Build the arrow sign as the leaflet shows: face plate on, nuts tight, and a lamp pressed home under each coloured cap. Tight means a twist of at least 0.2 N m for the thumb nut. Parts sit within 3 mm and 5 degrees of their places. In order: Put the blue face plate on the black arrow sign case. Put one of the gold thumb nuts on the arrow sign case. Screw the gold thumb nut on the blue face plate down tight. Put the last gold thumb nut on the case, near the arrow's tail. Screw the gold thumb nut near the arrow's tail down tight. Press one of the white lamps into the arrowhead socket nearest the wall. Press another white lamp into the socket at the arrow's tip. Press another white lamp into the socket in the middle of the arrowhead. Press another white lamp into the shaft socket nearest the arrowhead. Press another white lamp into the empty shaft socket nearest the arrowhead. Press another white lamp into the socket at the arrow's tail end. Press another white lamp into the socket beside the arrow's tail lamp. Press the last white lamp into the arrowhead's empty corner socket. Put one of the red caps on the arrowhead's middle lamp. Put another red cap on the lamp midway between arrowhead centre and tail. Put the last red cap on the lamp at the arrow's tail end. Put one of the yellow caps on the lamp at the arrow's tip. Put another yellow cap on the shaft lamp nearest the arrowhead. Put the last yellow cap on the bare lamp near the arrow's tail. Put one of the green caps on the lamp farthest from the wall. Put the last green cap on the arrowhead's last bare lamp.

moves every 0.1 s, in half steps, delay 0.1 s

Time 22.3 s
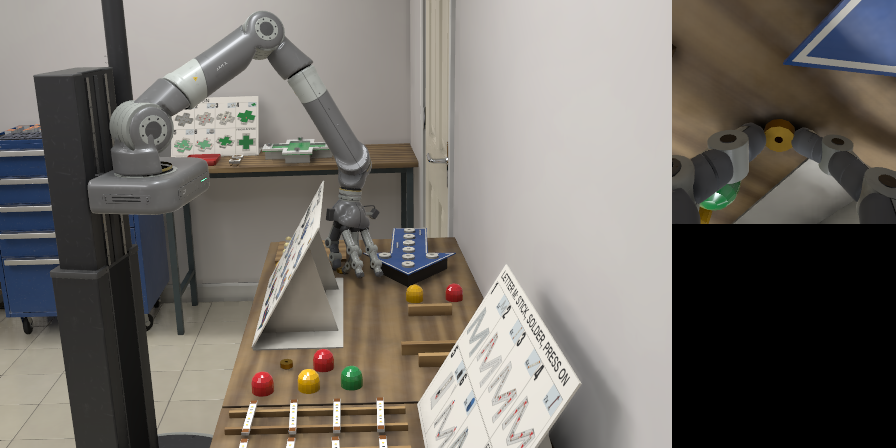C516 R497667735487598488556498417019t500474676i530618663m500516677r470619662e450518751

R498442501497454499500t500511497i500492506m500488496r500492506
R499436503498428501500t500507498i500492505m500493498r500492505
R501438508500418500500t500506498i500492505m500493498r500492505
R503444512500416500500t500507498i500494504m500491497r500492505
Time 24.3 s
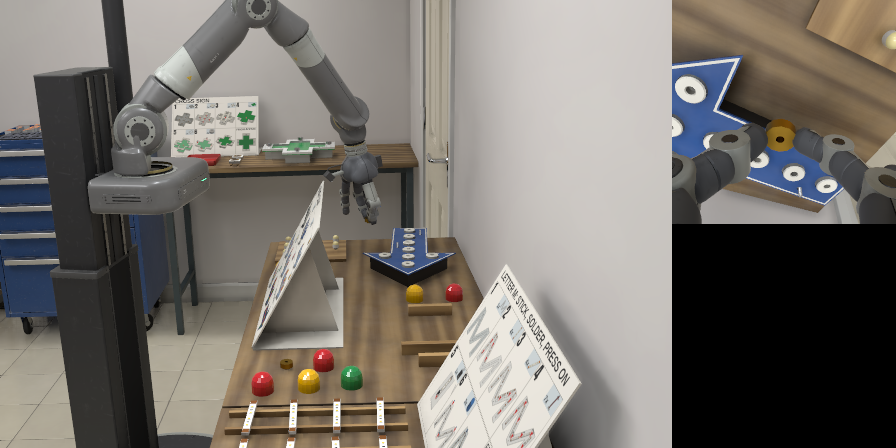C516 R516639759516598508465498594019t500475676i530595676m500517678r470594676e449498716

R554506483502422499500
R552510484502424499500e553568416
R552524484500430500500e556584423
R553542481500438500500e552590445
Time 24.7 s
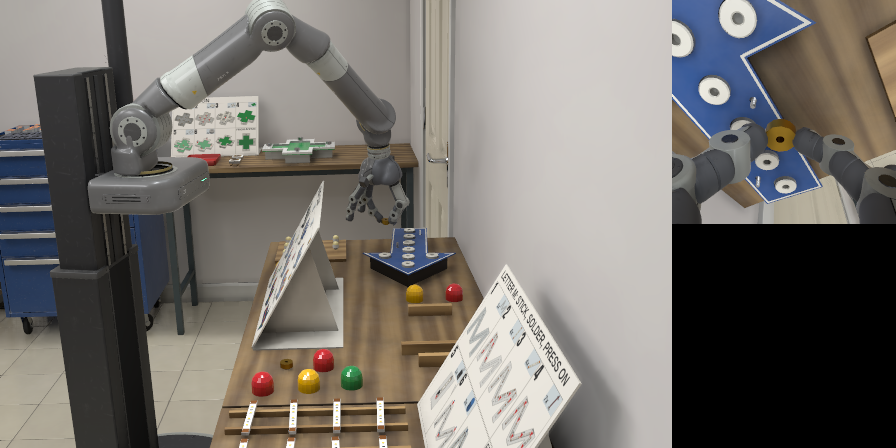C516 R528641756507598516414497551019t500475676i530595676m500517678r470594676e460509699

R537552490502460499500
R518550497502486499500
R504530500
R500510500t500510497m500486495
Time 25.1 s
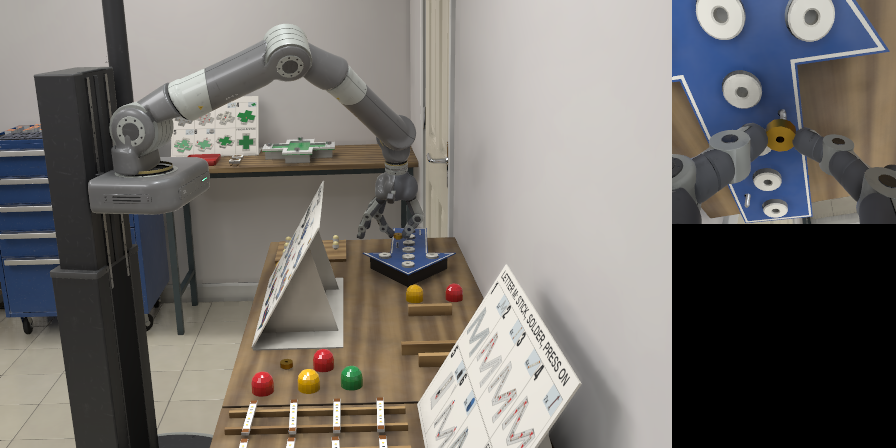C516 R535651753502598518404496529019t500475676i530595676m500517678r470594676e469525692

Rt500509497m500488496
Rt500506499i500499500m500493498r500499501
Rt500505499i500501499r500502500
Ri500503499r500503499
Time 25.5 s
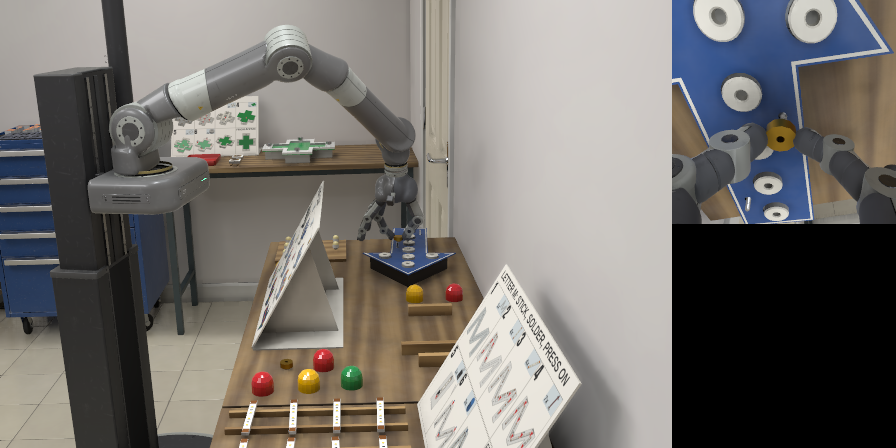C516 R535651753503598518405497530020t500475676i530594676m500518678r470594676e469526692

R498502501i500505498m500493498r500504498
R496504502t500505498i500505498m500494498r500504498
R494508502i500504498r500505498
R496512502i500504498r500505498
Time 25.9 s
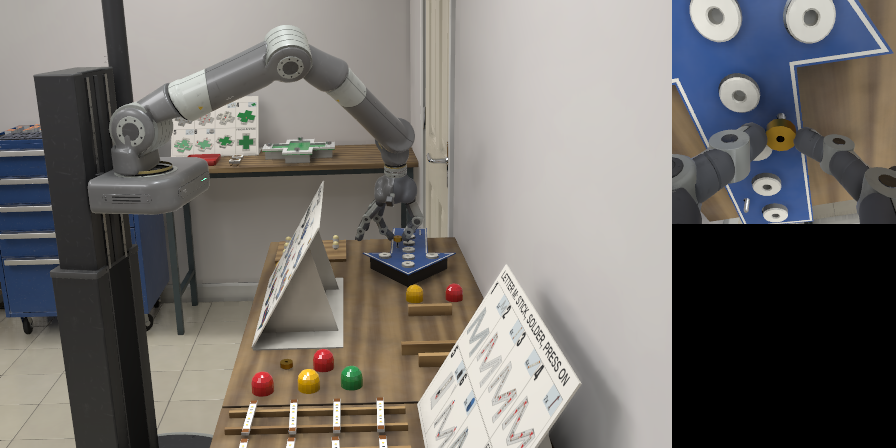C516 R535652754503598518405497530020t500475676i530598675m500518678r470598675e469526692

R500516500i500504498r500504498
R500514500
R499512498
hold
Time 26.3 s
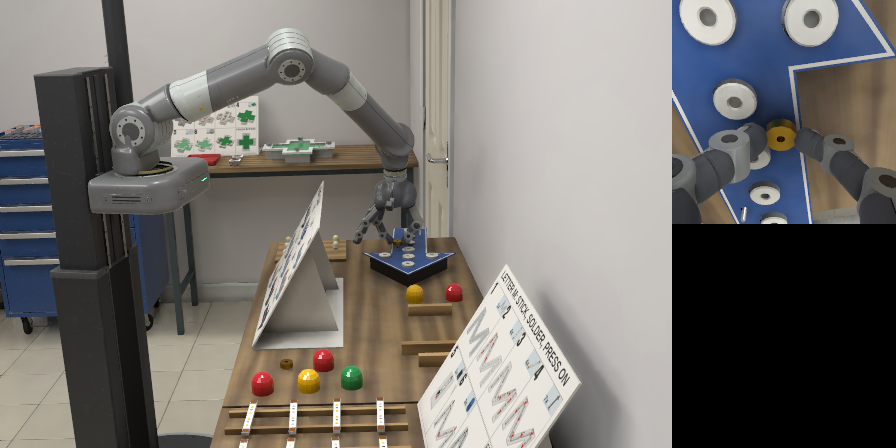C516 R535655754503598518405497530020t500475676i530603672m500518678r470603672e470528693

Rm500492497r500499500
Rt500506498i500497501m500490496r500497501
Rt500508498i500495502m500488496r500495502
R500502500500506500500t500510497i500494503m500485494r500495503
R498502501500526500500t500511496i500496502m500483493r500495503
R496502502500548500500i500496502m500482493e490472533
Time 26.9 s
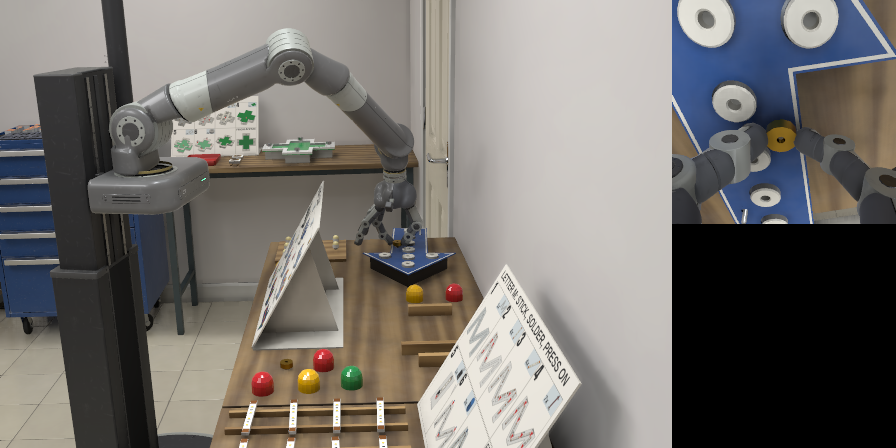C516 R535655754503598518405497531019t500475676i530599674m500518678r470599674e470528693

R497502503500570500500r500497501e480454570
R497502503500584500500
R499502503500588500500e477464582
R499500503500590500500
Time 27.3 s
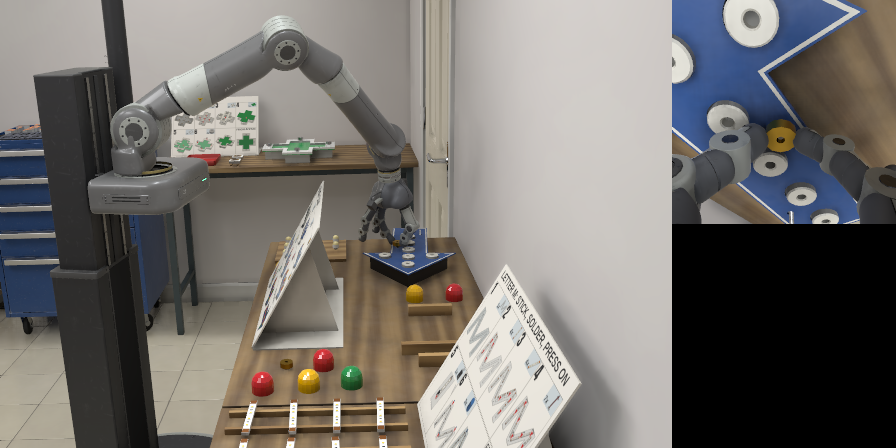C516 R535656754510598515425497566019t500476675i530596676m500517678r470595676e467520704

R499500503498592501500
R502502504498592501500
R502502504500592500500
R501500502500588500500
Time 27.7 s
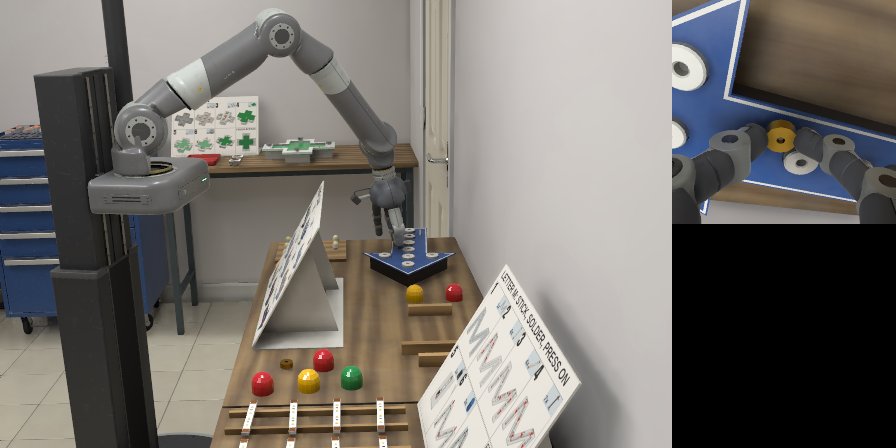C516 R535656754517598506485497599019t500476675i530595676m500517678r470595676e462515723

R501500502498570501500
R501502502497548499500
R500500500499526498500
R500500500
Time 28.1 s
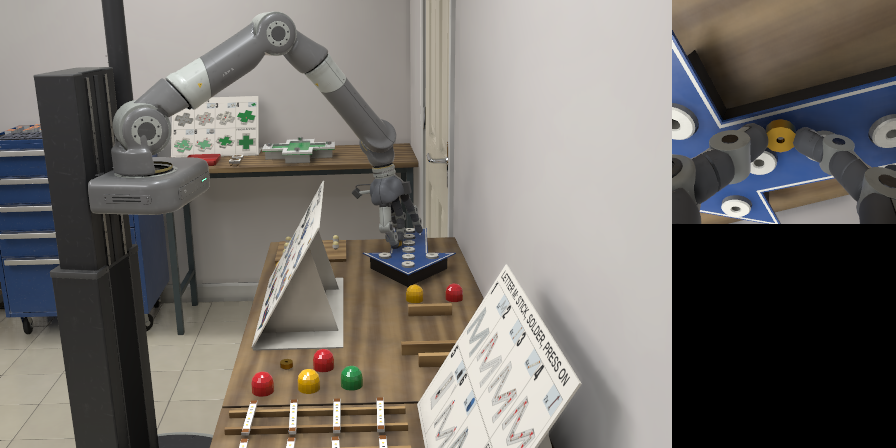C516 R535656755517598494546497589019t500476675i530595676m500517678r470595676e458517736

Rt500509497i500499501m500485494
Rt500506499m500491497r500499501
Rt500505499i500499500m500493498
Rt500502499i500500499m500498499r500499500
Rt500500499i500501499m500501500r500500499
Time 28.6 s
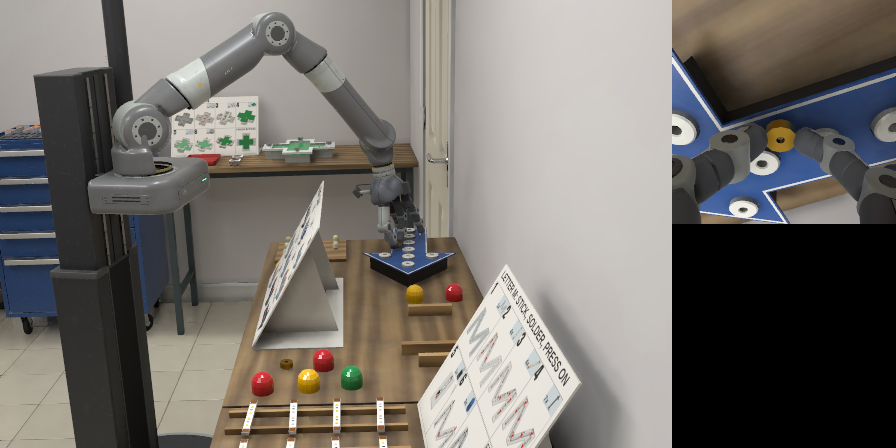C516 R535656755518598494549497587019t500475675i530595676m500518678r470595676e458517736

Rt500498500m500502500r500501499
Rt500497500m500503500
Rt500496500m500503500
hold
Rt500499500i500511495m500505500r500511495
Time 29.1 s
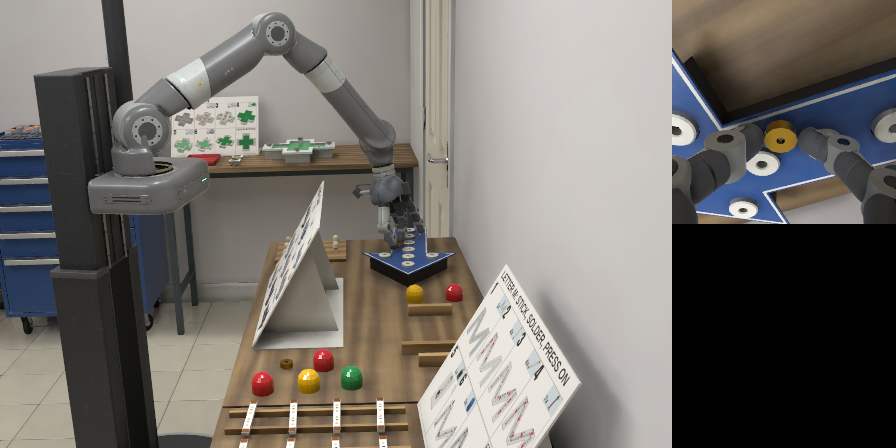C516 R535656755518598494549497587027t500471675i530595676m500522678r470595676e458517736

Rt500501500i500520489r500520489
Ri500520488r500517490
Ri500516489r500516489
R500496500i500511492m500501500r500512491
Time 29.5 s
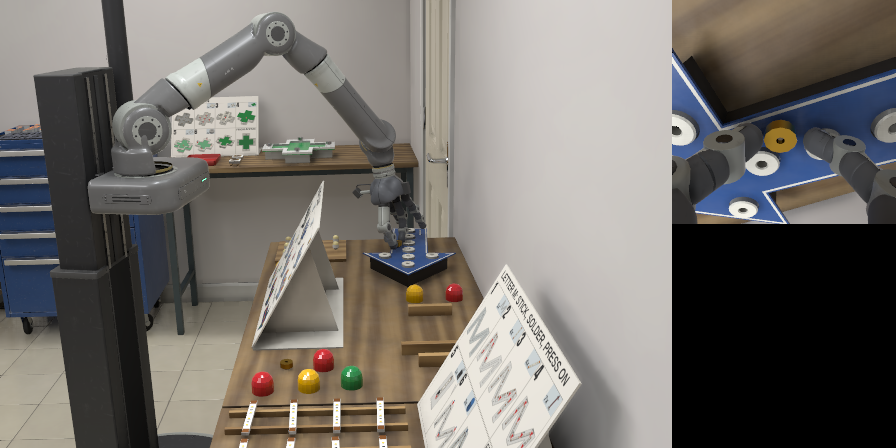C516 R535656755518598494549497587031t500472675i530614665m500526678r470612666e458517736

R499494498501496502500
R498496496502476506500i500503497r500505496
R500498496504454509500i500501498r500503498
R502498495504436514500t500499501i500503497
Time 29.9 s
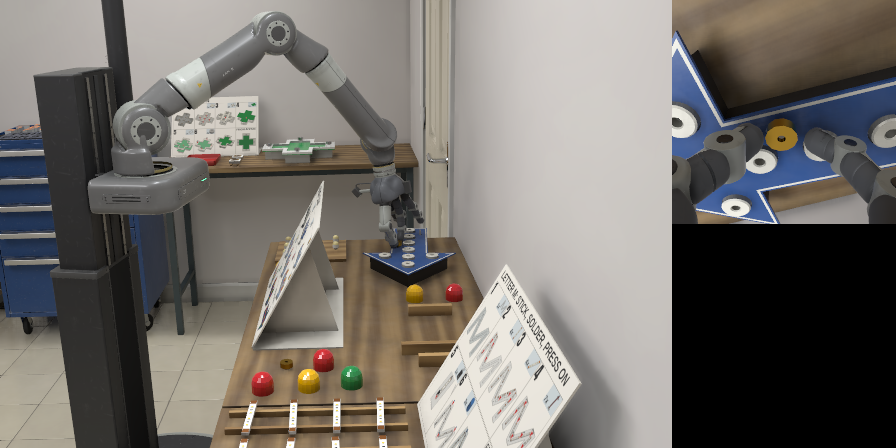C516 R535655754515599497537497593031t500472675i530621660m500526678r470623658e459516733

R503498497503422516500i500503497r500501499
R502498499501410517500i500503497e536532423
R503498501498402516500i500503497e541548414
R504500498497400512500i500503497e534548428
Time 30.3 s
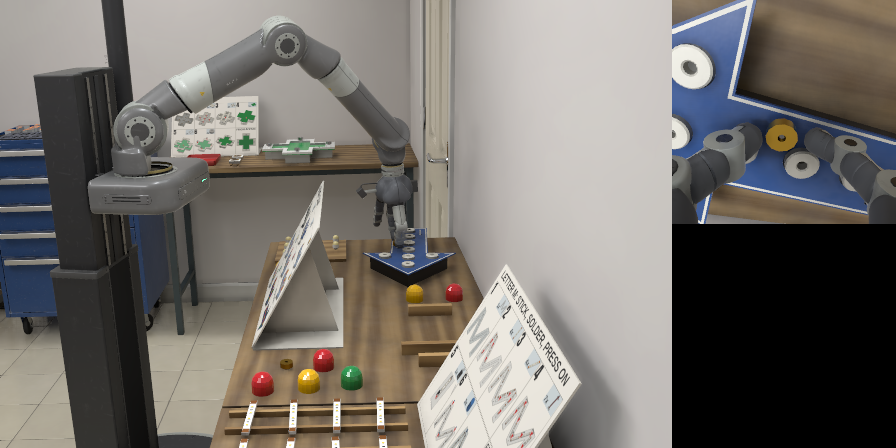C516 R535655754505600503485498599032t500471676i530619662m500526678r470624657e465520718

R504500498498400505500i500506494
R501502502501400502500
R498502501500400500500
R499504498500416500500
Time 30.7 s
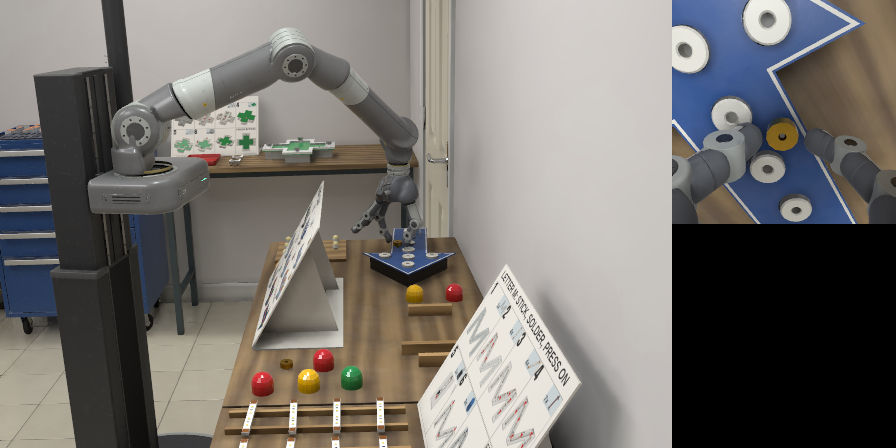C516 R535655754498600501415497552033t500471676i530619662m500526678r470625657e471528708

R500504500500438500500
R501502502500462500500i500506495
hold
Ri500504497
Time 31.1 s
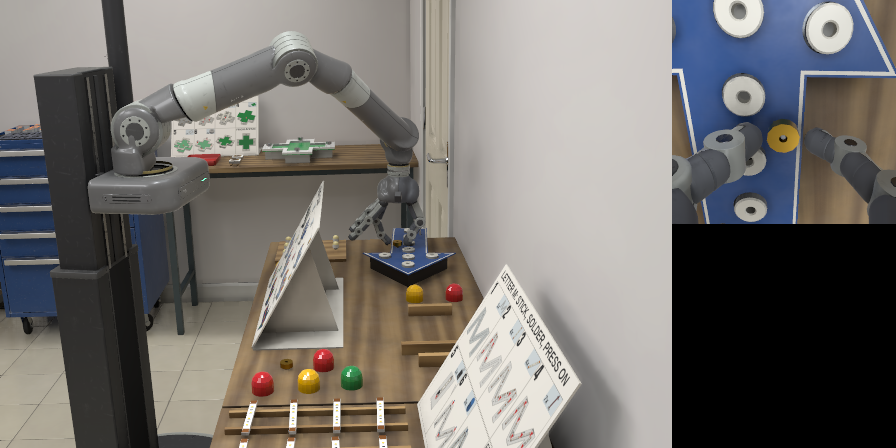C516 R535655754497600500401497513032t500471676i530621660m500526678r470625657e472530705

Ri500502498
Ri500501499
hold
Rt500506500m500495500
R499504498
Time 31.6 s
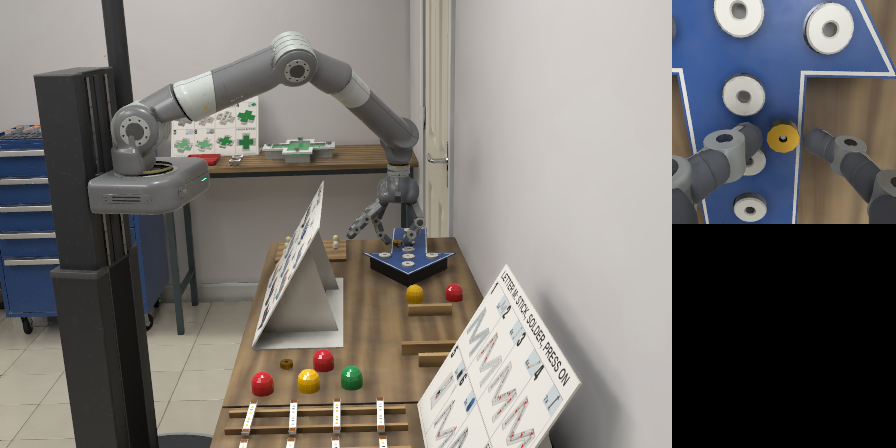C516 R535655754497600500401497514032t500471676i530624657m500526678r470625657e472530706

R499506498t500506500m500495500
Rt500501500m500499500
R500502500500502500500t500505498i500498501m500493498r500498502
R500502500500508500500t500509496i500495505m500486494r500493506
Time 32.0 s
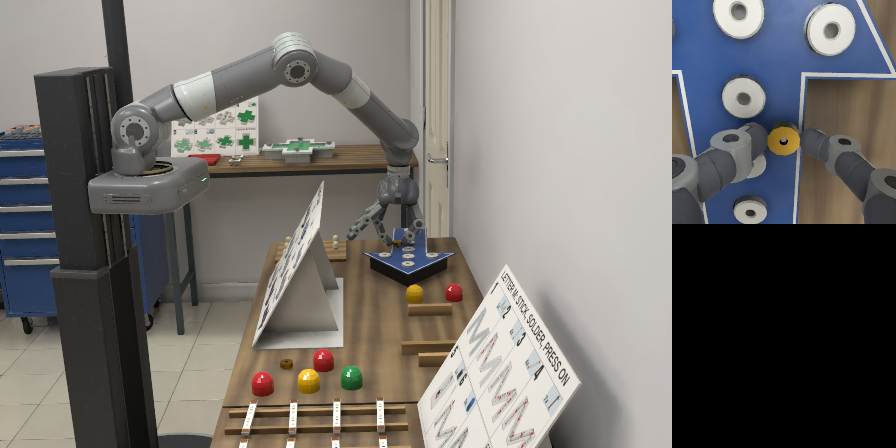C516 R535656754497600500401497514024t500475676i530624657m500522678r470625657e472530706

R500502500500522500500t500513495i500493506m500480492
R500500500500546500500i500492506r500492506
R498500501502568499500t500513496i500492506m500481493r500492506e495488513
R498498501502586499500i500492506r500492506e490480528
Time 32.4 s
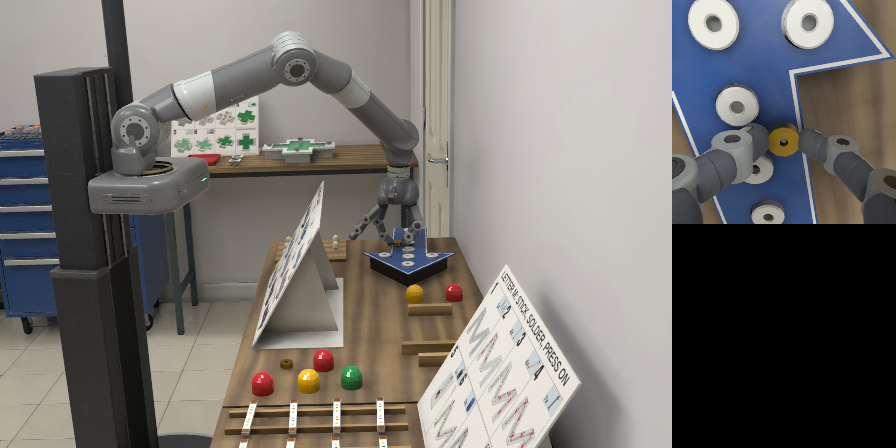C516 R535656754497600501408497539020t500477675i530616664m500520677r470616664e472530706

R499500498500598500500i500492505r500492505
R497502497501602502500i500492505r500492505
R497500499501602502500t500511496i500492505r500492505
R497500499501604502500i500492505m500481492r500492505
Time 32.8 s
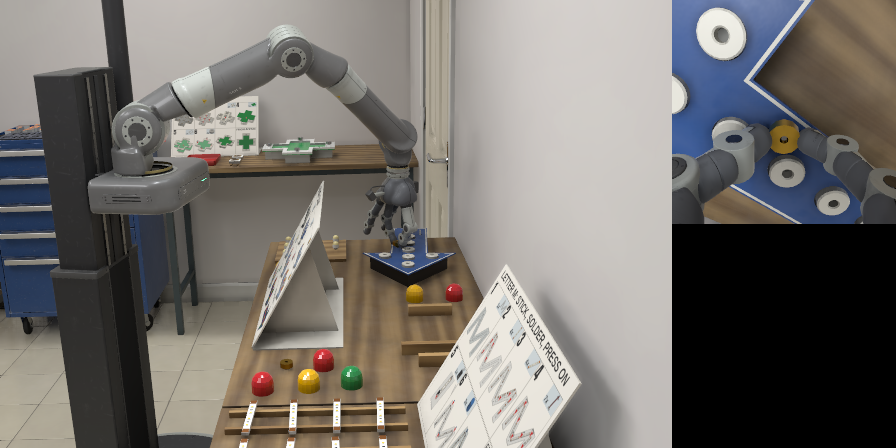C516 R536656754499600503458497591018t500479675i530607670m500520678r470607670e469526712

R496502500501608502500i500492504m500480492r500492504
R496500502500608500500
R496500502500606500500
R497500503500608500500i500496501r500496502
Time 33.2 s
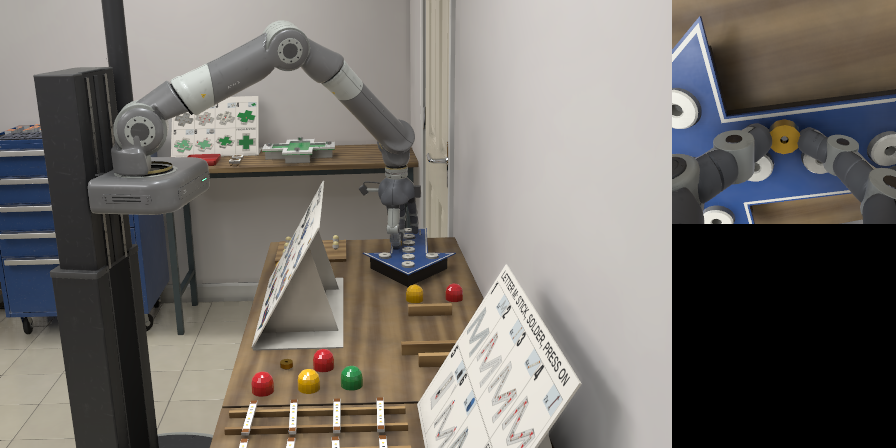C516 R535656754502600503538497593019t500479675i530598675m500520678r470598675e467523718

R499500503500610500500
R499500503500612500500
R499500503500612500500
R499500503500612500500
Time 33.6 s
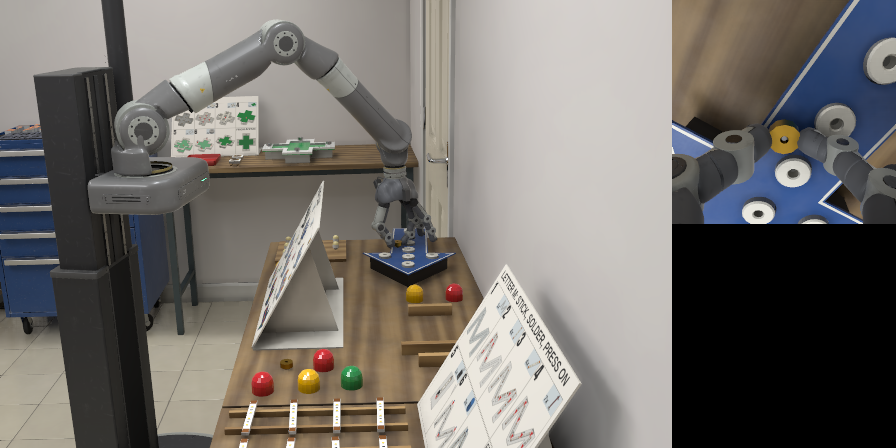C516 R535656754503600501594497533019t500478675i530594676m500520678r470595677e464521728

R501500502500612500500
R501500502500612500500
R501500502500612500500
R501500502500612500500
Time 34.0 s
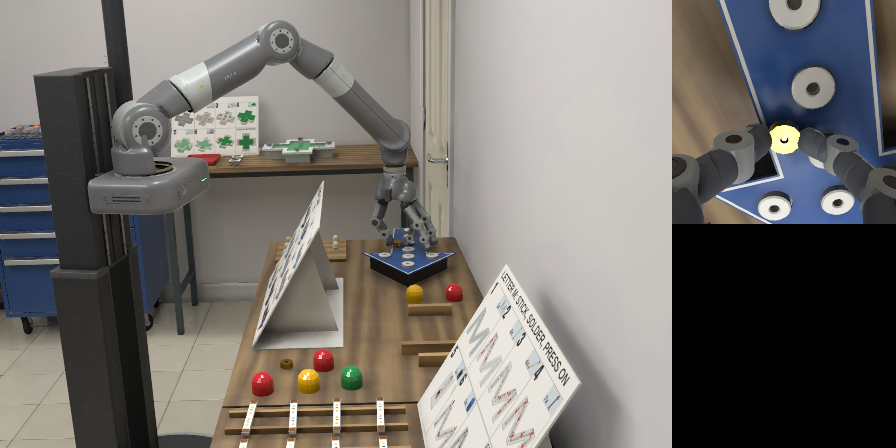C516 R535656754502600499586497449019t500478675i530594676m500520678r470594677e460522738

R501500502499612498500
R503500501499612498500
R502500499500610500500e485524546
R502500499500610500500
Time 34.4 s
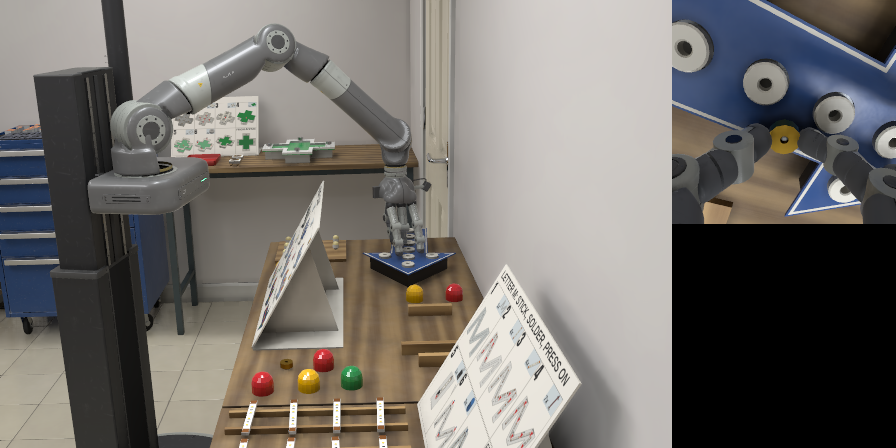C516 R535656754500600497518497402019t500478675i530594676m500520678r470594677e457526747

R502500499498612501500
R502500499498598501500e492518523
R502500499499574498500
R501500497499544498500
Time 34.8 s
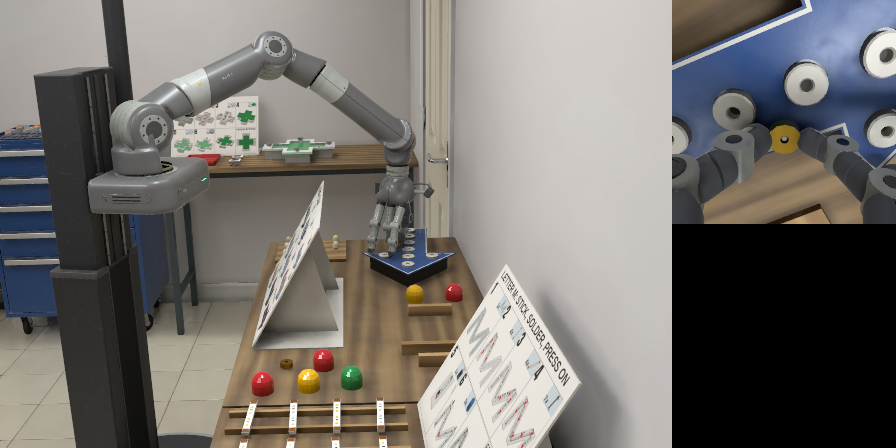C516 R535656754498600498444497417019t500479675i530594676m500520678r470594677e455531755

R501500497500516500500
hold
hold
R501498497498500501500t500507498m500486495
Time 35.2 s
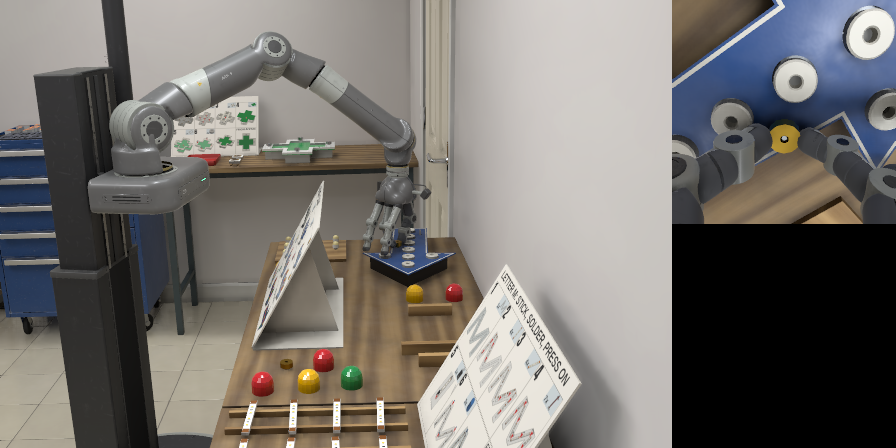C516 R535656754498600498433498426018t500479675i530594676m500520678r470594677e454531756

R501496497t500502500m500496499
R501494497t500499500m500501500
R501494497500496500500t500498500m500502500
R499494498500476500500t500497499m500503499
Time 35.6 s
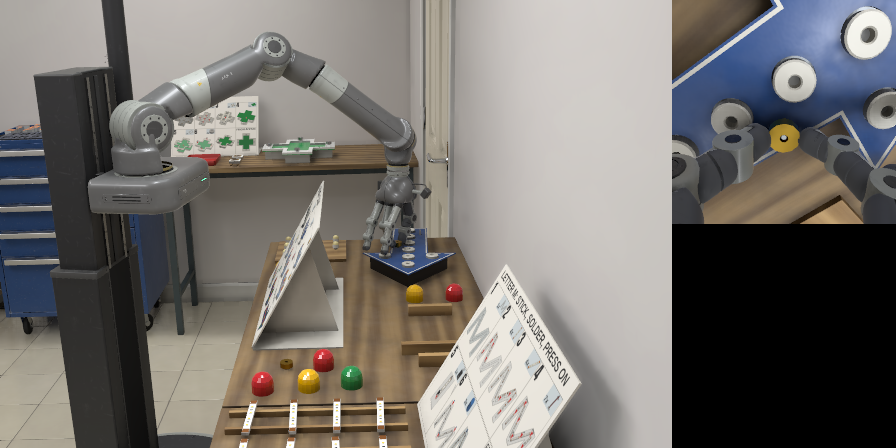C516 R535655754498600498433497426021t500477675i530594676m500522678r470594677e454531756

R497498499500452500500t500497500m500504500
R500500500500426500500t500497500i500502499r500502499
R500498500500404500500t500497500i500513494r500514493
R500498500500396500500i500520489r500517491
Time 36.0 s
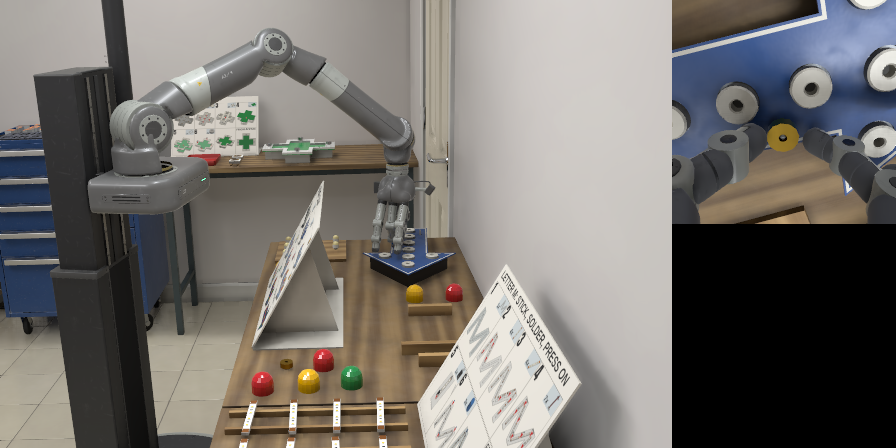C516 R535655754499600497472497404028t500474675i530595676m500525678r470595676e455529753

R499498498500394500500t500498501m500501500r500516490
R500498500500394500500i500515489r500514490
R500498500500394500500i500511492r500513490
R500498500501396502500t500499500i500509493r500511492
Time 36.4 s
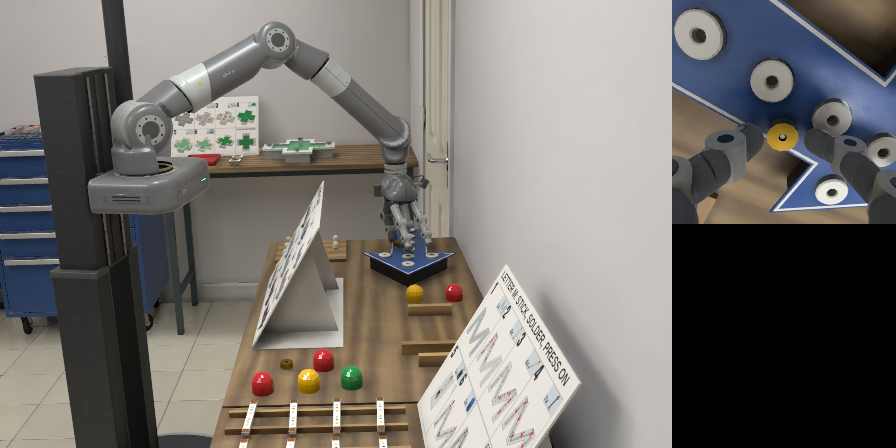C516 R535655754502600497550496414031t500472676i530616663m500526678r470616664e457524746

R497500499501396502500i500506496
R499500498500396500500
R500498500500396500500r500501499
R500498500501394502500
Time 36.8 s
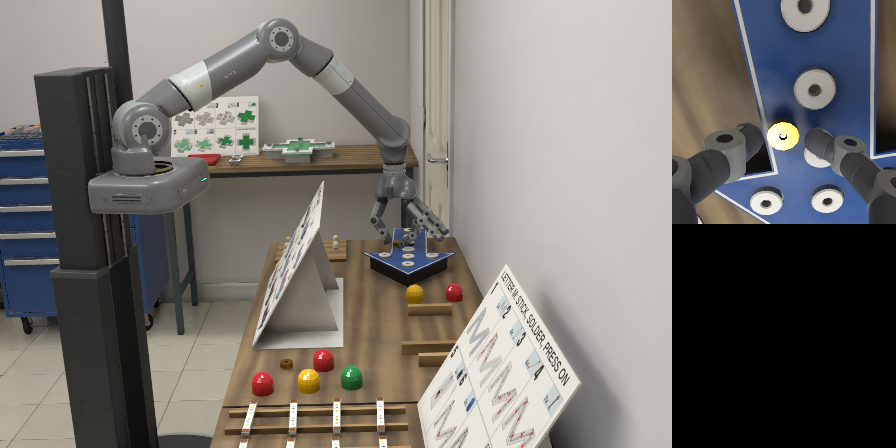C516 R535655754503600499597496478032t500471676i530624657m500526678r470623658e460521737

R500500500501394502500
R502500499500396500500r500502498
R499500498500396500500i500500499
R497500499501396502500
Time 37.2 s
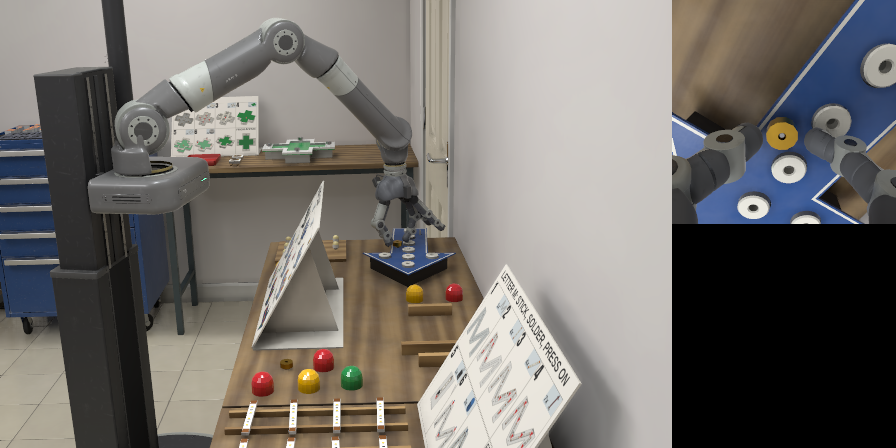C516 R535654754503600501583497556032t500471676i530624657m500526678r470623658e464520727

R500500500501396502500i500501499
R502500499500394500500
R500502500500394500500
R500502500500396500500
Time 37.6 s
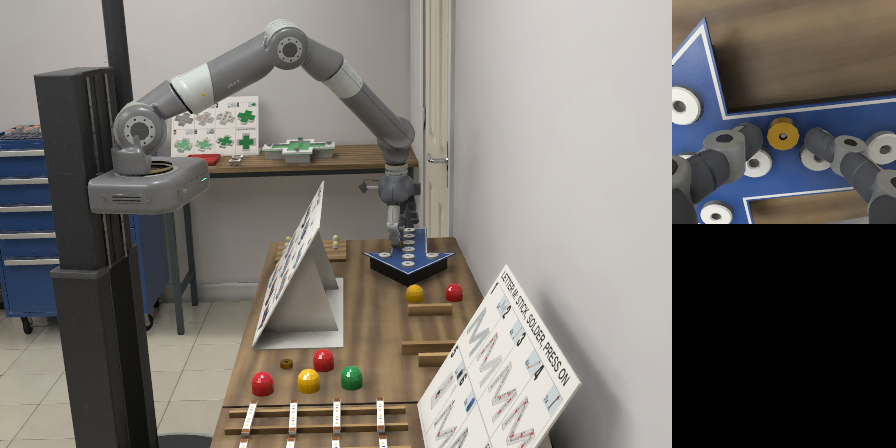C516 R535655754501600502516497599032t500471676i530625656m500526678r470623659e467522718

R499502498500396500500
R500502500501394502500
R500502500501398502500
R500502500500418500500
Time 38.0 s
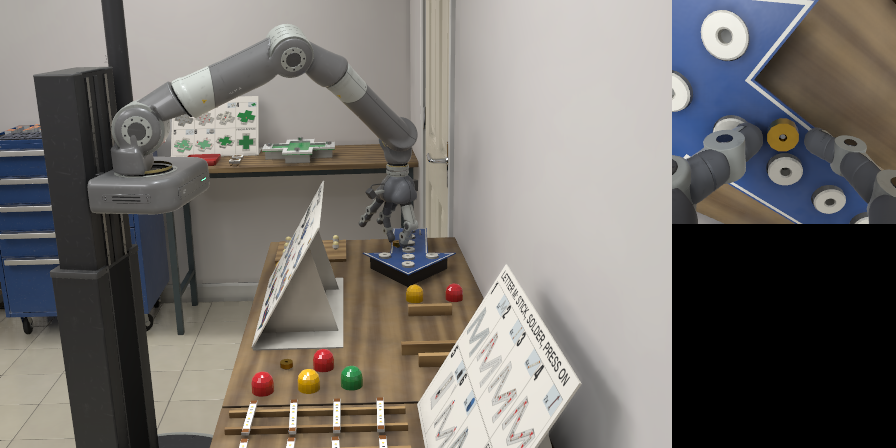C516 R535655754498600502448497585032t500471676i530625657m500526678r470623659e469526711

R500504500500442500500
R500502500500470500500
R500502500
Rt500499501
